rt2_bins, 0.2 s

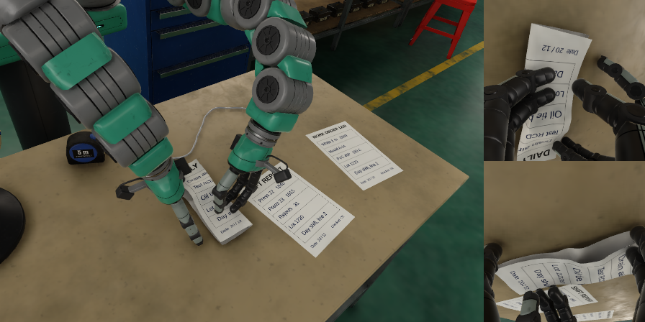R 783 -57 20, 13 36 -92, -90 43 4, 126, tips 0 -73 146, 12 72 147, -12 72 147. L 843 -9 46, -1 -42 -91, -2 -91 42, 16, tips 0 16 146, 12 -17 147, -12 -17 147. Camera 1099 -372 602, -39 60 -70, 74 66 14

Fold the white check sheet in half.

0 128 128 128 128 128 128 0 128 128 128 128 128 128 128 128 128 119 131 130 126 129 118 226 128 128 128 128 128 128 128 128 128
